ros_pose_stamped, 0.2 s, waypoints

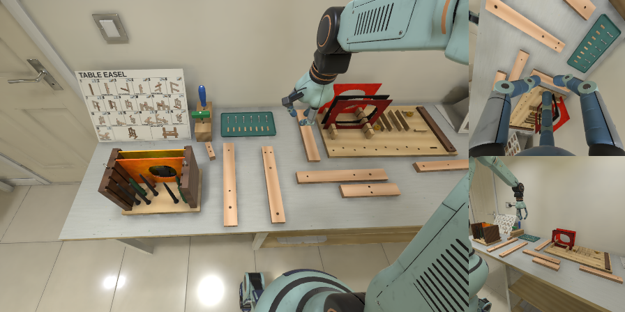R 470 36 311, 13 1 -99, 99 8 13, 25, tips 0 -20 147, 18 10 146, -18 10 147. Base. Camera 40 213 742, 55 3 -84, 5 -100 0
pose: {position: {x: 0.4696, y: 0.0361, z: 0.3113}, orientation: {x: 0.677, y: 0.733, z: 0.050, w: 0.045}}
gripper: {position: 0.0249}
thumb: {thumb_x: 0.0000, thumb_y: -0.0205, thumb_z: 0.1465}
index: {index_x: 0.0176, index_y: 0.0104, index_z: 0.1465}
middle: {middle_x: -0.0176, middle_y: 0.0104, middle_z: 0.1467}
base: {forward: 0.0000, left: 0.0000, turn_left: 0.000}

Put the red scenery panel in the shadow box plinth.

pose: {position: {x: 0.4700, y: 0.0362, z: 0.3111}, orientation: {x: 0.677, y: 0.733, z: 0.049, w: 0.045}}
gripper: {position: 0.0248}
thumb: {thumb_x: 0.0000, thumb_y: -0.0203, thumb_z: 0.1469}
index: {index_x: 0.0173, index_y: 0.0108, index_z: 0.1465}
middle: {middle_x: -0.0173, middle_y: 0.0107, middle_z: 0.1467}
base: {forward: 0.0024, left: -0.0345, turn_left: 0.002}
